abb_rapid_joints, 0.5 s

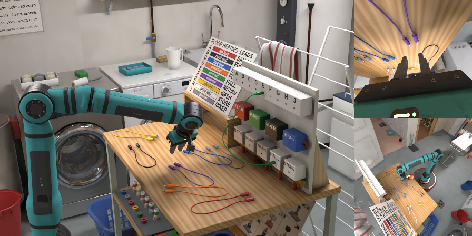R joints 26 -2 107 31 90 -119, 581 -125 91, 3 56 -83, -100 3 -1, 29. Camera -379 -1627 932, 50 78 -37, 83 -56 -4
MoveAbsJ [25.9,-1.7,106.7,31.0,89.9,-118.7], vmax, fine, tool0;
g_MoveTo 28.6;

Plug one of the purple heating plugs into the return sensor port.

MoveAbsJ [24.6,-1.0,109.1,29.3,91.4,-125.5], vmax, fine, tool0;
